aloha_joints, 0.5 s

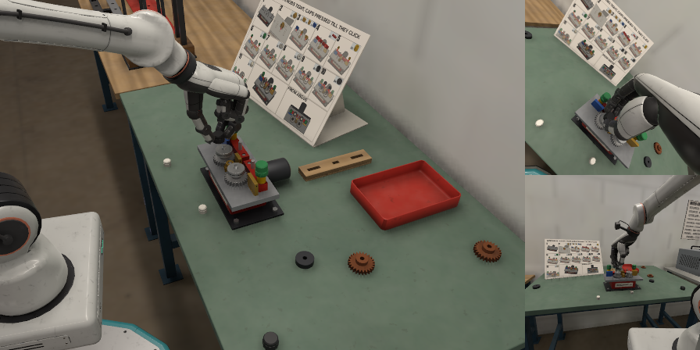R joints -24 -19 132 -7 35 -12, 459 207 148, 1 -1 -100, 90 45 1, 15, tips 22 48 176, 34 84 178, 9 86 177, -15 61 80, -31 60 72. Torso joints 392. Base. Camera 358 -676 755, 17 75 -64, 98 -22 0
[-0.425, -0.339, 2.301, -0.129, 0.608, -0.214, 0.11, 0.022, 0.048, 0.176, 0.034, 0.084, 0.178, 0.009, 0.086, 0.177, -0.015, 0.061, 0.080, -0.031, 0.060, 0.072, 0.392, 0.000, 0.000, 0.000]

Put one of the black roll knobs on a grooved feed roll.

[-0.327, -0.284, 2.286, 0.209, 0.607, -0.707, 0.01, 0.024, 0.065, 0.171, 0.032, 0.075, 0.175, 0.009, 0.077, 0.174, -0.015, 0.061, 0.079, -0.030, 0.059, 0.073, 0.392, 0.000, 0.000, 0.000]
